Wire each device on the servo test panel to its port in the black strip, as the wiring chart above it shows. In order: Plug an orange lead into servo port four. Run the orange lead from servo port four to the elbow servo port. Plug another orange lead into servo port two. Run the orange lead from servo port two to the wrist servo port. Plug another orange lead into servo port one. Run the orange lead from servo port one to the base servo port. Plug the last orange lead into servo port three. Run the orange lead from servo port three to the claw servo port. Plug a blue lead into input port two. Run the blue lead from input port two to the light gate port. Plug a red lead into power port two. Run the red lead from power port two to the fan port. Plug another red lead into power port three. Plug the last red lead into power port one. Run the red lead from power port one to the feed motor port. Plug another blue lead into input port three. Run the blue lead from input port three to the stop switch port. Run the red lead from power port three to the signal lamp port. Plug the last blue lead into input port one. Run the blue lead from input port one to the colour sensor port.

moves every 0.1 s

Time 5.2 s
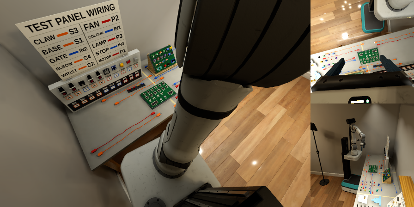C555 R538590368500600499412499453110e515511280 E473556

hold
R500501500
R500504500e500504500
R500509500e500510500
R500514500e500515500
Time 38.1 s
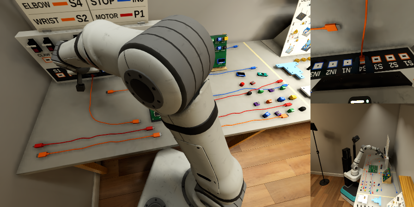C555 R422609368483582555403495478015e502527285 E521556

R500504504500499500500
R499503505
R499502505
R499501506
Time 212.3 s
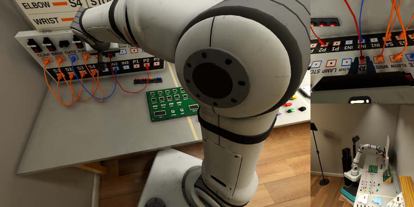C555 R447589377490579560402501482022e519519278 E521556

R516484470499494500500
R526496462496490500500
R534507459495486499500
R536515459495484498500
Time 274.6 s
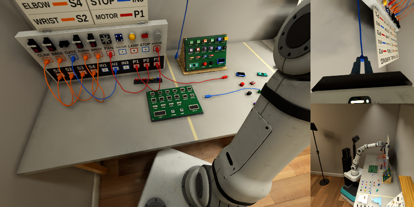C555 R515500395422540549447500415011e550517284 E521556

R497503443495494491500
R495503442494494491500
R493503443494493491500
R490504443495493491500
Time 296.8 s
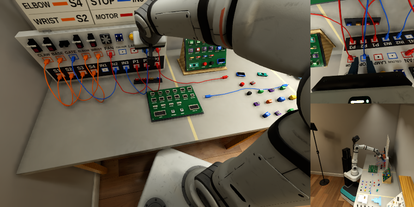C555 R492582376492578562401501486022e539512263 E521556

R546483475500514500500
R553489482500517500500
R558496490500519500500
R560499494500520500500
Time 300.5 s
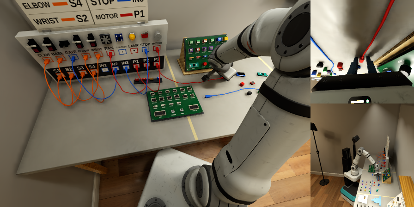C555 R592623378553578532448500585025e551518288 E521556

hold
hold
hold
hold
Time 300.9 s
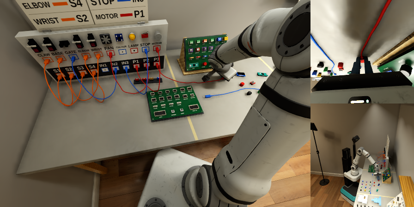C555 R592623377553578532448500585011e551518288 E521556

hold
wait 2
R498490501
R497476501
R494458500499498501500
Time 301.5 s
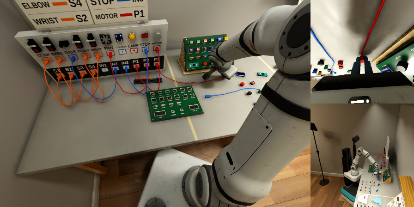C555 R592619377553579532448500585011e550517285 E521556

R492449499499496502500
R488445499498493502500
R485445499498491503500
R481447500497489503500
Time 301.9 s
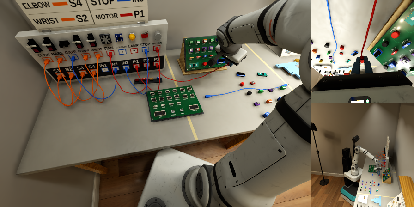C555 R587598377547581535440500580011e548513272 E521556

R478449500497488503500
R470454499497487503500
R463460497497486503500
R456467496497487502500
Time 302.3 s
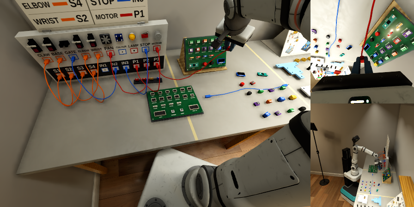C555 R575579377537584539427500568011e546512263 E521556

R452472496497488501500
R449477495498489501500
R448480494498489501500
R447484494499489501500
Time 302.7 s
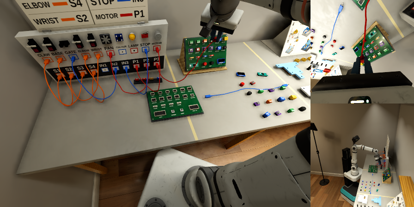C555 R558569375530586542418501557011e545512258 E521556

R445486495499490500500
R445489494499490500500
R444490495499490500500
R445493495500489500500
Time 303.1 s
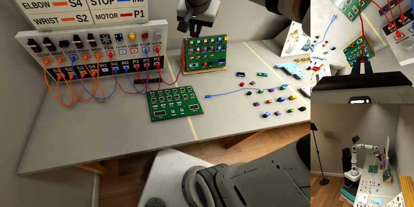C555 R535563372524586544410502544011e544512256 E521556

R444496495500489500500
R444500496501488500500
R443504496502487500500
R444510497503485500500
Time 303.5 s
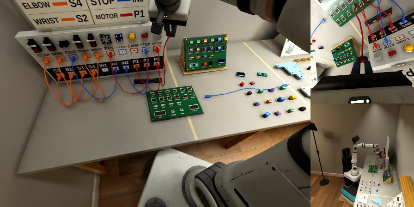C555 R510562370516586549404503527011e542512258 E521556

R446517499503484500500
R451526501504483500500
R455534503505482501500
R459538506506482502500
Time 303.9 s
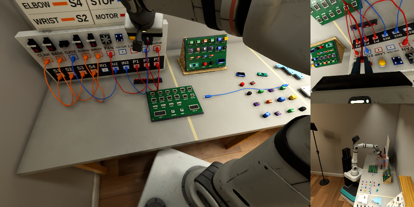C555 R489571370504583556400502503011e540512261 E521556

R463540510506483502500
R470536514505486502500
R478527515504490502500
R487518515502494501500
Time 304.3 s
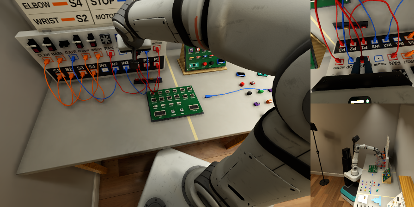C555 R478584374491579561401500485011e535513267 E521556

R493512512
R498505508
hold
hold
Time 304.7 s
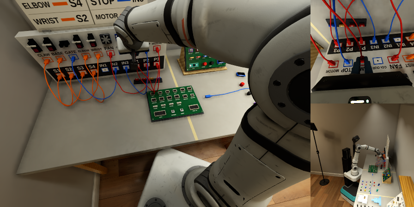C555 R475588378489578561402500482011e533514270 E521556

hold
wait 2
R500500501
R499501503
R498502505
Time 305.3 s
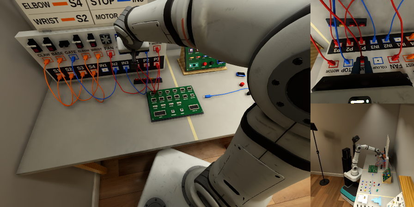C555 R475588379489578561402500482011e533514270 E521556

R498501505
R499500505
R499500506
R499499507
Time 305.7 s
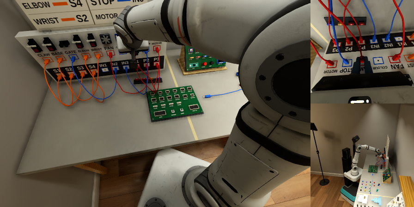C555 R474589381489579561402500482011e532514272 E521556

R499499508
R499499509
R498499510501500500500
R498500511
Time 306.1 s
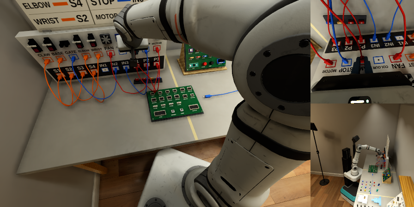C555 R474589382489579560402500482011e531515274 E521556

R499499508
hold
R500500502501500500500
hold
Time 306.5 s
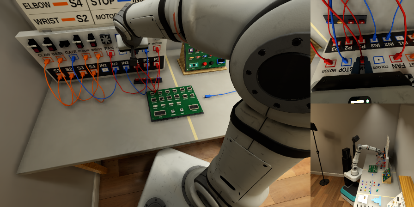C555 R474589383489580559402501482011e531515275 E521556

hold
hold
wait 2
R500500500500500500500
hold
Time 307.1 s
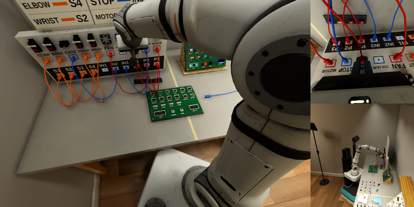C555 R474589382489579560402501481011e531515274 E521556

hold
hold
R500500500500500500510
hold
hold
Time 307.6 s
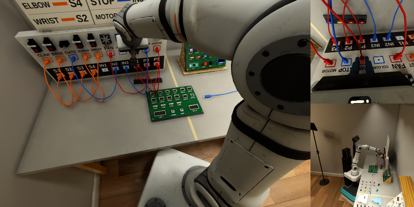C555 R474589382489579560402501481016e531515274 E521556

hold
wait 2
R502492492501500500500
R505485481501499501500
R512481467500494500500
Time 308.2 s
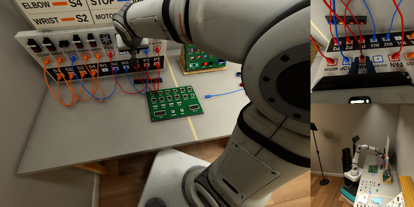C555 R475586379489579561402500481021e533514270 E521556

R519485458498490500500
R525491456497486499500
R528497458496483499500
R529502462495481498500
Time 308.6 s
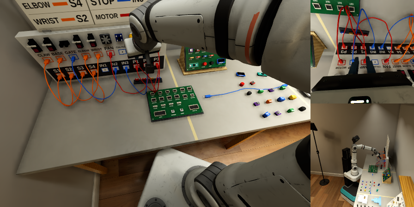C555 R484582362479581555407500463021e545511253 E521556

R529505464495481498500
R529506467496481498500
R529506469497481498500
R531504472497481498500
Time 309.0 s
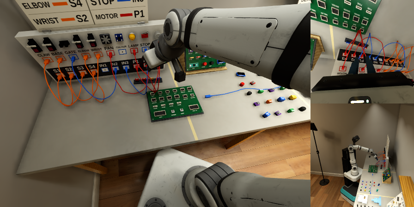C555 R496584348467584543420500440021e551512239 E521556

R534504476498481498500
R537503481499480498500
R539501485499480498500
R542499491500481499500
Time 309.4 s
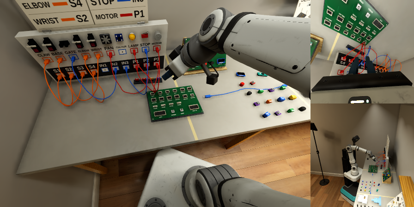C555 R510585339458585531440500420021e548514231 E521556

R546498497501481501500
R549497504502481502500
R551497509502481503500
R552500510501482503500
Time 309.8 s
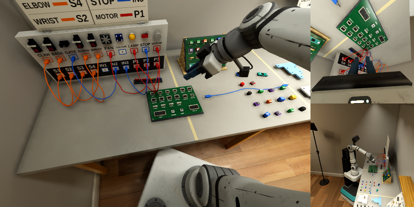C555 R529583340448582521463500407021e543512239 E521556

R551504510501482504500
R550509510501481504500
R548514510500481504500
R547521508499482505500
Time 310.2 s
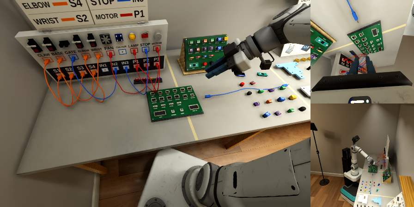C555 R549586344438578508488501401021e548512259 E521556

R545527507499482505500
R542533507499482505500
R537536506499484504500
R525533504499489503500
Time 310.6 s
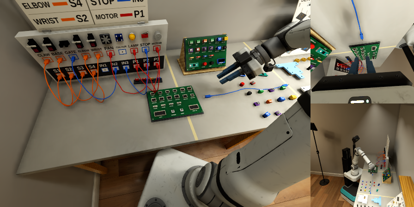C555 R566598346432573491513500401021e562517279 E521556

R513526501
R504515500500498500500
hold
hold
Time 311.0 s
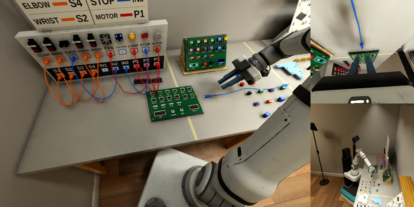C555 R570605347431572488518500402021e566519285 E521556

hold
hold
R492509498500500499500
R484519497
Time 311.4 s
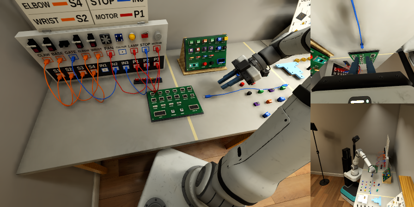C555 R569606347432572488518500402021e566519285 E521556

R480526496500499499500
R482528497501499499500
R488528498
R494526499500500499500
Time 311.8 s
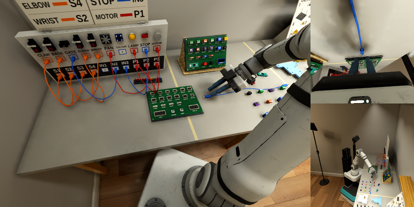C555 R562618345433573487519500402021e565520287 E521556

R499519499
R500512500
hold
hold
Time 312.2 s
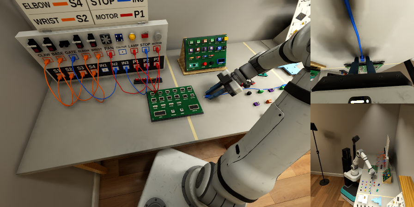C555 R561623345433573487519500402021e566521290 E521556

hold
hold
hold
R501503500500500499479
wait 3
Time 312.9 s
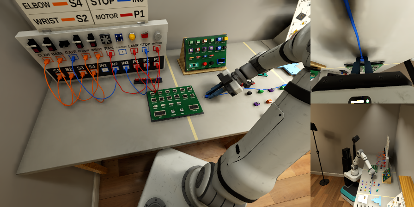C555 R561623345433573487519500402011e566521290 E521556

hold
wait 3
R502490503500502499500
R504477506500505499500
R508461513500509499500
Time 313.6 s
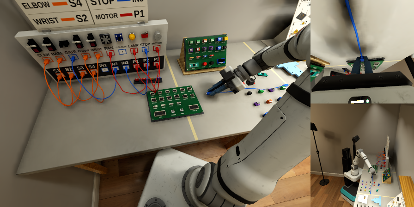C555 R562617347433574490514500401011e565520287 E521556

R513453519500513499500
R517450525500517499500
R518451526501519499500
R518454528500520499500
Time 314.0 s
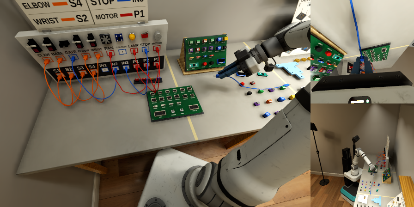C555 R568599356434575504494500400011e563517281 E521556

R519455528500520499500
R521457527500519499500
R524458526501520500500
R527460524501520500500
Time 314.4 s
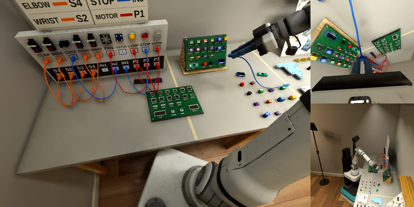C555 R579579368440576524463500407011e563516278 E521556

R529462522501520501500
R532465520501520502500
R535467518502520502500
R538468516502520502500
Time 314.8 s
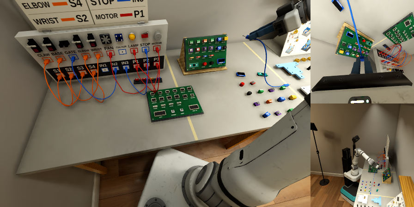C555 R592565376447574541438500421011e565517279 E521556

R540469514503519503500
R543472513504519503500
R545474511504519503500
R547475508505520503500
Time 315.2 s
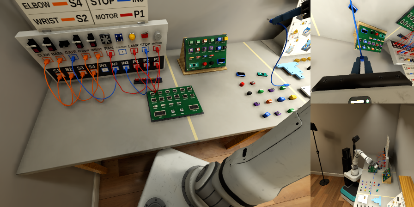C555 R610553381458570557420500441011e571519280 E521556

R549476507506519503500
R550477506506519503500
R550478506506519503500
R550477505507519503500
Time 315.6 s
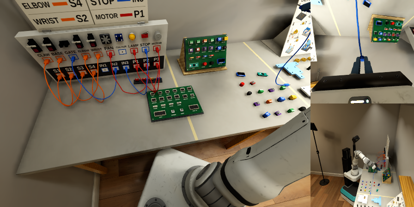C555 R628545384470564571408500461011e577521281 E521556

R550476505507519502500
R550475505507519501500
R549473505507519501500
R549471504508519500500
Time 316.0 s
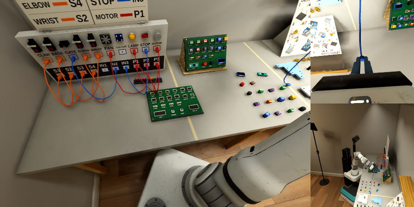C555 R651533386492555583400500490011e584524282 E521556

R547470503508519500500
R540470502507517499500
R532473502505514499500
R518483501503508499500
